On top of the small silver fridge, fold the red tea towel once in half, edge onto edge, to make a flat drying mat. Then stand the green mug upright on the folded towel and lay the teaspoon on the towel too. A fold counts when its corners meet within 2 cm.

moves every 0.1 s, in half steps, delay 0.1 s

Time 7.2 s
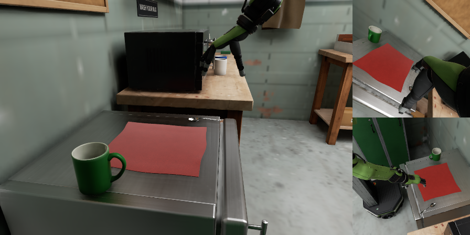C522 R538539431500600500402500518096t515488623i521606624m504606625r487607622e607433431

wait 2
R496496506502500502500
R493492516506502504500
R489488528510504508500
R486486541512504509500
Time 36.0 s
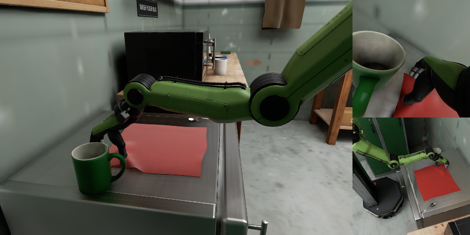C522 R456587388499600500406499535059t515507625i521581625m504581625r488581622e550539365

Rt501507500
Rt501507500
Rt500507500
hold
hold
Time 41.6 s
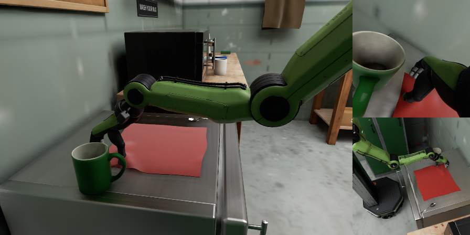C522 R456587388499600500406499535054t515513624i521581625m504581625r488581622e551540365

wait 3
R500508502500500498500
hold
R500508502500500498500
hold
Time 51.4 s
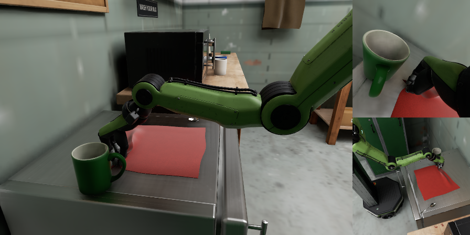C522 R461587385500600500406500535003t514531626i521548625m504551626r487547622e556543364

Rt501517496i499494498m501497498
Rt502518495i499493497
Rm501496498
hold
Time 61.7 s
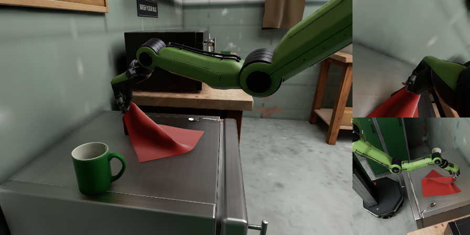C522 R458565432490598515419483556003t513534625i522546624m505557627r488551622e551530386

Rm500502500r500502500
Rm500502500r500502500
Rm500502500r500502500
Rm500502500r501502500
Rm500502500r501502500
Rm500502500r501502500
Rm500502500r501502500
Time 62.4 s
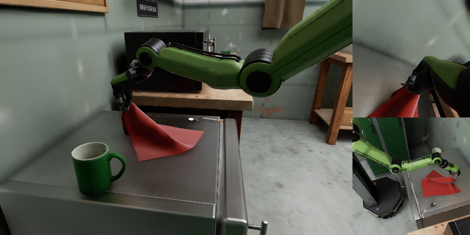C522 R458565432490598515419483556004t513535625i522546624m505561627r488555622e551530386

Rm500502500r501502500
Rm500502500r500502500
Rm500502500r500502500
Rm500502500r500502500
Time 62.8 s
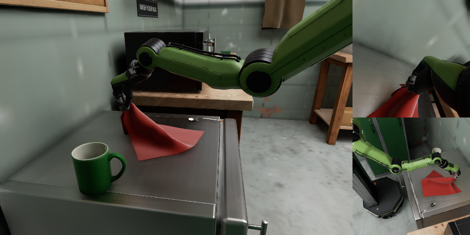C522 R458565432490598515419483556005t511536625i522546624m505564627r489557622e551530386

Rm500502500r500502500
Rm500502500r500502500
Rm500502500r500502500
Rm500502499r500502500
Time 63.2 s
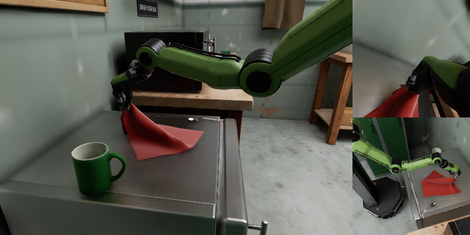C522 R458565432490598515419483556005t511536625i522546624m505567627r489560622e551530386

Rm500502499r500502500
Rm500502499r500502500
Rm500502499r500502500
Rm500502499r500503500
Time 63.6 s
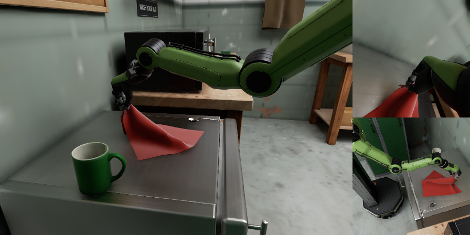C522 R458565432490598515419483556006t510537624i522546624m505569625r489563622e551530386

Rm500503500
Rm500504500r500503500
Rr499503500
Rm500504500r499503500
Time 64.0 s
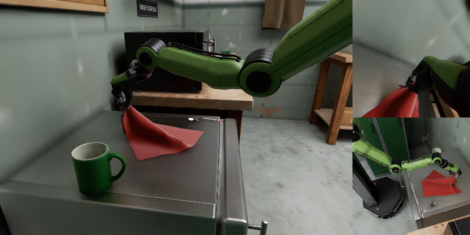C522 R458565432490598515419483556007t509537624i522545624m504573625r489566622e551530386

Rm500504500r500504500
Rm500504501r500504500
Rm500504501r500504501
Rm500504500r500504501
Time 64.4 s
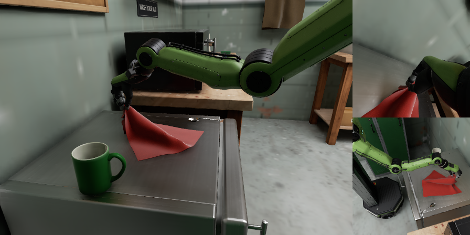C522 R458565432490598515419483556009t509538624i522545624m504577626r489571622e551530386

Rr500504500
Rm500503500
Rm500504500r500503500
Rr500504500
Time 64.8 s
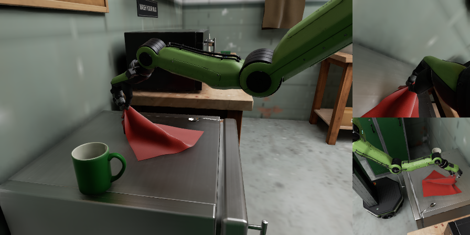C522 R458565432490598515419483556010t509538624i522545624m504581626r488575622e551530386

Rm500504500
Rm500504500r499503500
Rr499503500
Rr500503500
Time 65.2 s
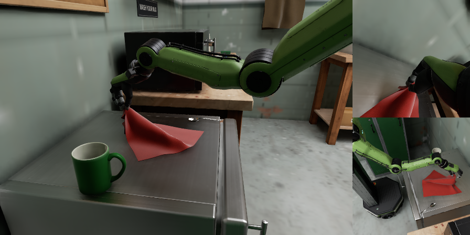C522 R458565432490598515419483556013t509538624i522545624m504586626r488579622e551530386

Rr500503500
Rr500503500
Rr500503500
Rr500503499
Rr500503499
Rr500503499
hold
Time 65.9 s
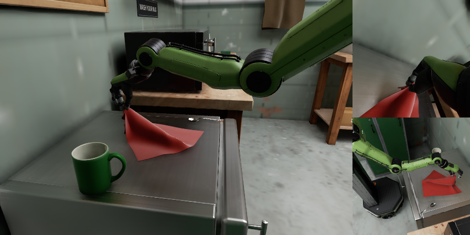C522 R458565432490598515419483556013t508538624i522545624m504587625r488586622e551530386

hold
hold
hold
hold
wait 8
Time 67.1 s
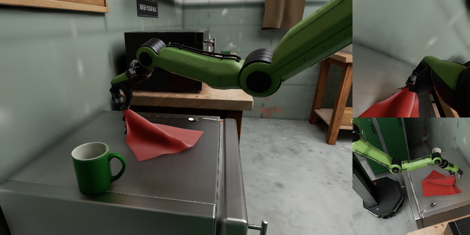C522 R458565432490598515419483556012t508539624i522545624m504587625r488587621e551530386

hold
hold
hold
hold
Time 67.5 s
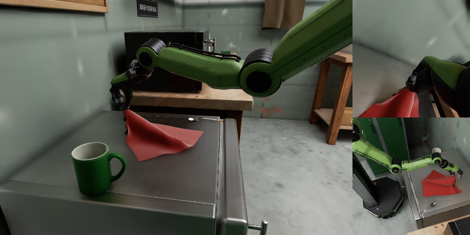C522 R458565432490598515419483556012t508539624i522545624m504587625r488587621e551530386

hold
hold
hold
hold
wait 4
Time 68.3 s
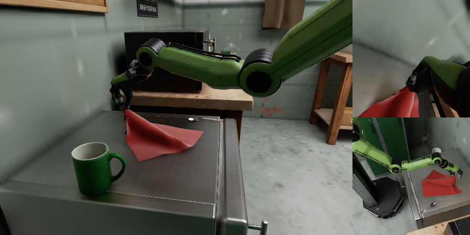C522 R458565432490598515419483556012t508539623i521545624m504587625r488587621e551530386

hold
hold
hold
hold
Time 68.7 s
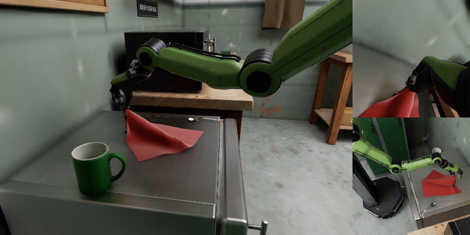C522 R458565432490598515419483556012t508540623i521545624m504587625r488587621e551530386

hold
hold
hold
hold
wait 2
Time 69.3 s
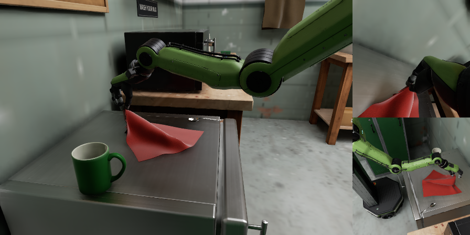C522 R458565432490598515419483556011t508540623i521545624m504587625r488587621e551530386

hold
hold
hold
hold
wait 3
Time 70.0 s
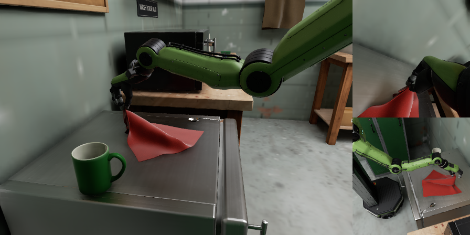C522 R458565432490598515419483556011t507540623i521545624m504587625r488587621e551530386

hold
hold
hold
hold
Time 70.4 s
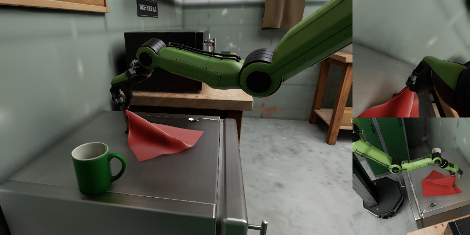C522 R458565432490598515419483556010t507541623i521545624m504587625r488587621e551530386

hold
hold
hold
hold
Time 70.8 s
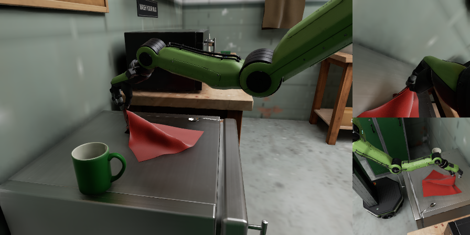C522 R458565432490598515419483556010t507541623i521545624m504587625r488587621e551530386

hold
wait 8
R501502514500504504500
R501504528500508506500
R504504540500510510500
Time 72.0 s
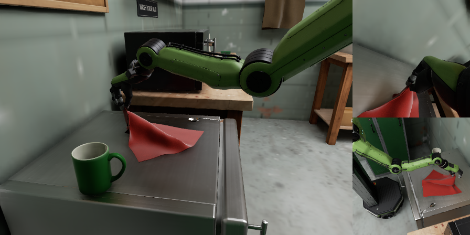C522 R458565433489598515420482557009t507542623i521545624m504587625r488587621e551530386

R504502544501510512500
R506504546501510512500
R506506548503508514500
R508512546505506514500
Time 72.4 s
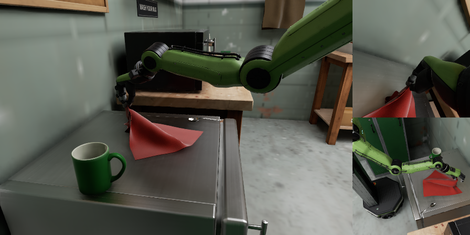C522 R458566442483597517426476562009t507542623i521545624m504587625r488587621e552528390

R510520544505504512500
R510524540504504510500
R510528536504502510500
R509528530504500508500
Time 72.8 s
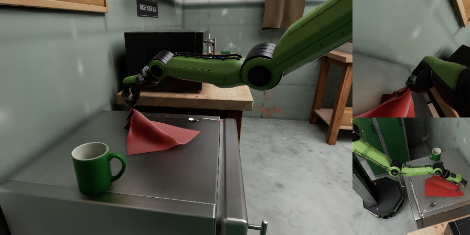C522 R459570451475595520430468564009t507542623i521545624m504587625r488587621e554527393

R507526524504500506500
R503514514
R502504506502500502500
hold
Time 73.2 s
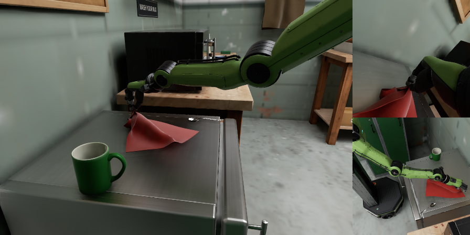C522 R460575456471593522432463563009t507542623i521545624m504587625r488587621e554526394

hold
hold
hold
hold
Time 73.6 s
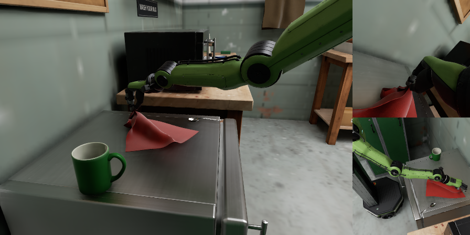C522 R461575457470593523432463563009t507542623i521545624m504587625r488587621e554526394

hold
hold
hold
hold
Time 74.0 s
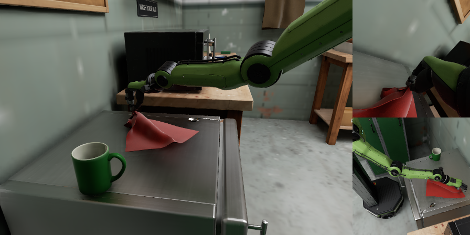C522 R461575457470593523432463563009t507542623i521545624m504587625r488587621e554526394

hold
hold
hold
hold
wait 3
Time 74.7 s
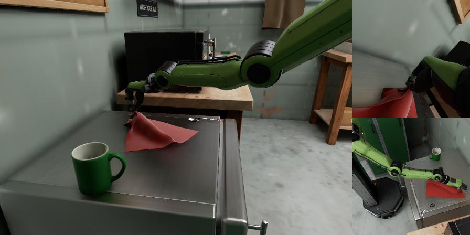C522 R461575457470593523432463563009t507542623i521545624m504587625r488587621e554526394

hold
hold
hold
hold
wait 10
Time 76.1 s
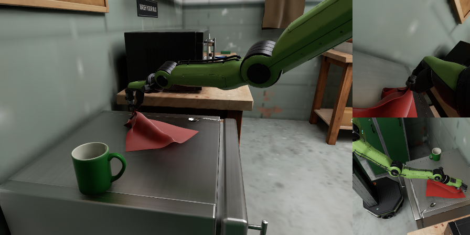C522 R461575457470593523432463563009t507542623i522545624m504587625r488587621e554526394

hold
hold
hold
hold
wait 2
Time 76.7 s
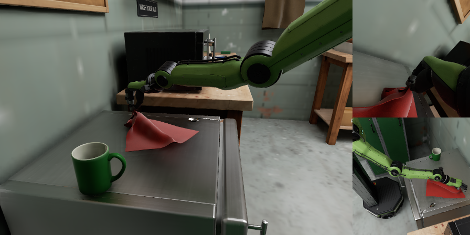C522 R461575457470593523432463563009t507542622i521545624m504587625r488587621e554526394

hold
hold
hold
hold
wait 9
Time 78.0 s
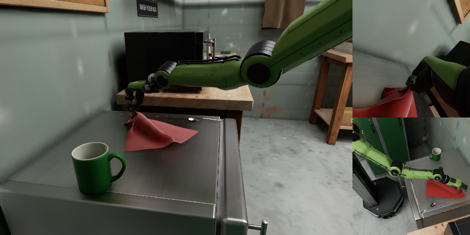C522 R461575457470593523432463563008t507543622i522545624m504587625r488587621e554526394

hold
hold
hold
hold
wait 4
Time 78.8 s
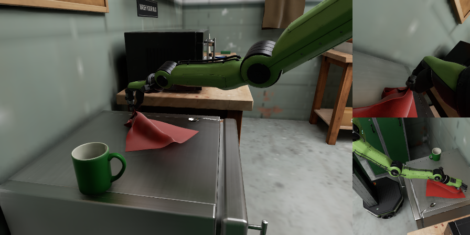C522 R461575457470593523432463563008t507543622i522545624m504587625r488587621e554526394

hold
hold
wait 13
R492490492500498500500
R483480485502496498500
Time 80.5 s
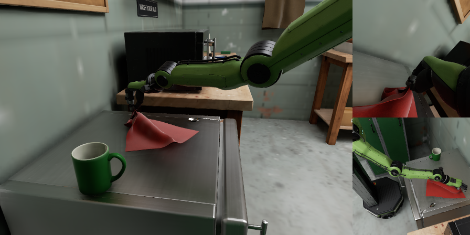C522 R461575457470593523432463563008t507543622i521545624m504587625r488587621e554526394

R479472477502496498500
R479472475502494498500
R477476471502494498500
R473478467502492500500
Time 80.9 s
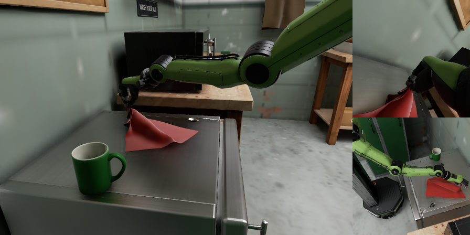C522 R456569451471593523429463560008t507543622i521545624m504587625r488587621e552526392

R468484463502490500500
R468490461500490500500
R466496457500490500500
R466500453500490502500
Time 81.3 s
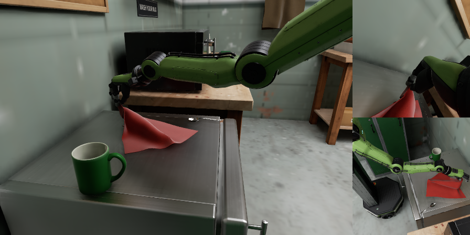C522 R450566444469593522425462555008t507543622i521545624m504587625r488587621e550526389

R464502450502488502500
R464502448502488502500
R466504445502488502500
R470506445502488504500
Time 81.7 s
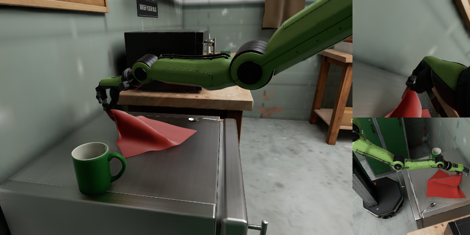C522 R442567434466592520421461548008t507543622i521545624m504587625r488587621e545525385

R474506447500488504500
R478510449500490502500
R480512449500490502500
R482516451500490502500
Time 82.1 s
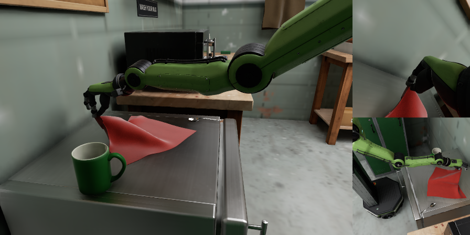C522 R436569421463591518418459540008t507543622i521545624m504587625r488587621e543526378

R484520453500490500500
R484522459500492500500
R486522461500492502500
R486520463500492502500
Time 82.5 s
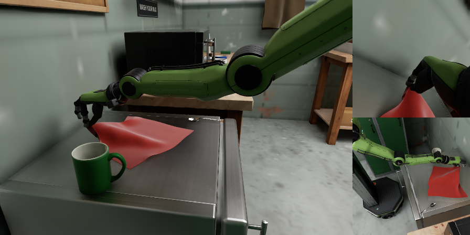C522 R433573412461591516416458535008t507543622i521545624m504587625r488587621e541526374

R491518468500494500500
R491514474500496500500
R495510484
R500504492500498500500
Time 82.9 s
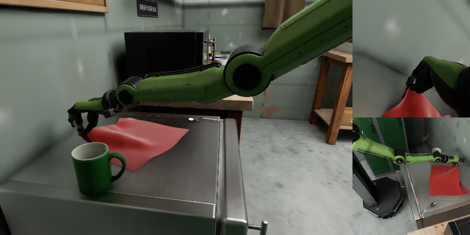C522 R431576407461591515415458532008t507543622i521545624m504587625r488587621e539526372

R500500498
hold
hold
hold
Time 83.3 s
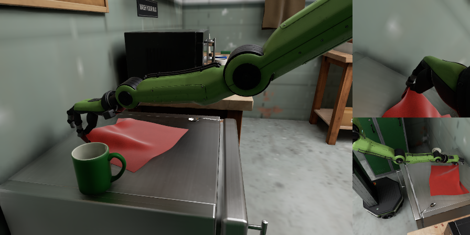C522 R431577407460591515415458532008t507543622i521545624m504587625r488587621e539526372

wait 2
R502502500498500496500
R504504498498500494500
R506504498498500492500
R510508496496502490500
